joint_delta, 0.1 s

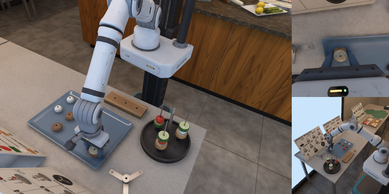R joints -18 57 77 0 46 12, 676 205 22, 0 0 -100, 11 -99 0, 46. Torso joints 522. Base. Camera 931 534 708, -63 -35 -70, -57 82 10

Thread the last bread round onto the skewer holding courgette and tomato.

R500495503500501500496 B500500500
